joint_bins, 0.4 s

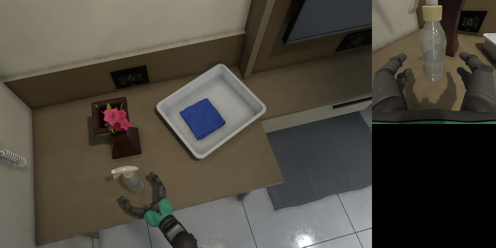R joints -71 75 75 0 -15 90, 326 823 93, 31 91 -26, 95 -32 0, 107, tips 18 -63 147, 18 60 148, -18 60 148, -18 -60 148. Torso joints 587. Camera 225 571 1078, 36 22 -91, 51 -86 -1

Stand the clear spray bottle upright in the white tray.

128 141 141 129 128 127 147 128 138 129 128 116 129 128 116 129 128 140 129 128
